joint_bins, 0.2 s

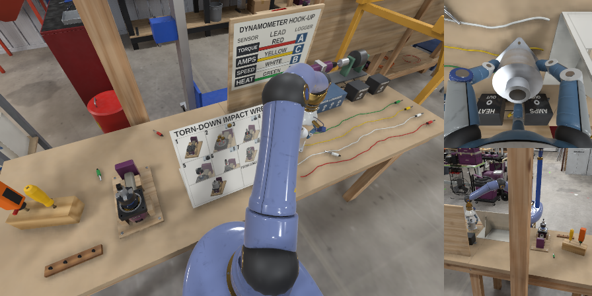R joints 28 51 -33 75 29 62 -125, 445 -413 89, 0 0 -100, 49 87 0, 68, tips 0 -42 146, 36 21 146, -36 22 146. Torso joints 592. Base. Camera 10 121 732, 59 -25 -77, -39 -92 0

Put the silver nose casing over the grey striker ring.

128 127 128 129 128 128 128 95 128 128 128 128 128 128 128 128 128 128 128 128 128
